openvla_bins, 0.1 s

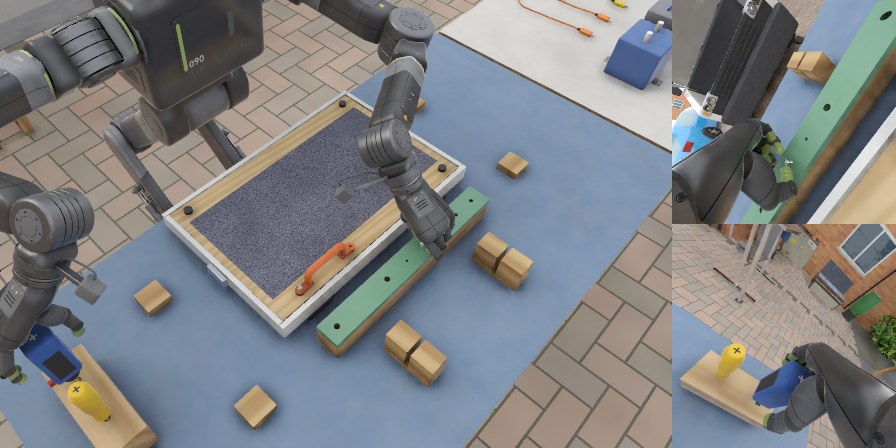R -406 180 771, 0 60 80, -69 58 -43, 76, tips 15 1 124, 21 92 125, 4 92 125, -12 93 121, -28 93 108. L 168 38 1024, 24 46 85, -51 -69 52, 10, tips 18 -29 106, 18 -65 108, 6 -43 75, -10 -40 66, -21 -39 60. Base. Camera 904, 0 -60 -80

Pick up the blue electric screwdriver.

128 128 128 128 128 128 200 128 128 128 128 128 128 128 128 128 128 128 128 128 128 128 128 128 128 128 128 128 6 128 128 128 128 128 128 128 128 128 128 128 128 128 128 128 128 128 128
